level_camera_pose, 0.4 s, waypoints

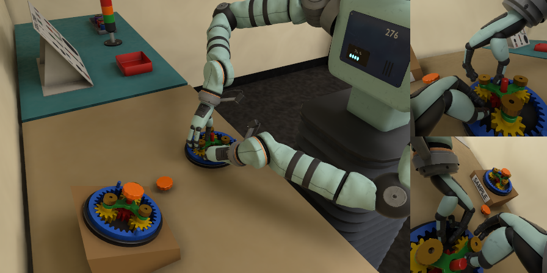R -11 567 738, 0 100 1, -60 1 -80, 34, tips 12 16 104, 18 63 105, 3 63 105. L 26 604 721, -7 72 69, 100 1 9, 0, tips 14 -30 104, 13 -49 105, 4 -36 63. Base. Camera 620, 0 60 80, 100 0 0
R497642435500600501440501420034t500500500i500500500m500500500 L507651430493572569600501509000t500500500i500500500m500500500 B500500500

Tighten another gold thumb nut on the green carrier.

R497642435500600502511502401035m500499500 L507654430494573568600500509003t490503500i499498501m501500500
